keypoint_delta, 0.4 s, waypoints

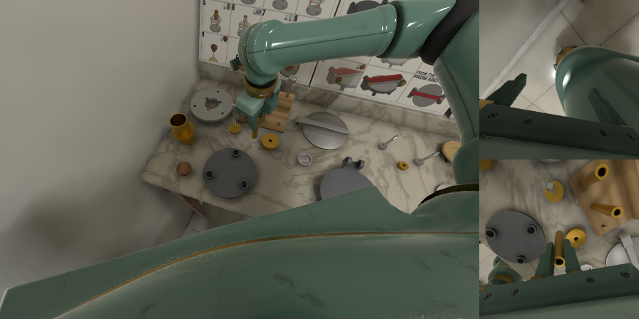R 45 409 315, 1 100 0, 63 -1 77, 16. L -240 884 -72, 0 100 0, 97 0 26, 110. Base. Head -15 64. Camera 1352, 0 90 44, 100 0 0

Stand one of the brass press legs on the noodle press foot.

R409505423502500503493501493 L500500500 B500500500 E500500
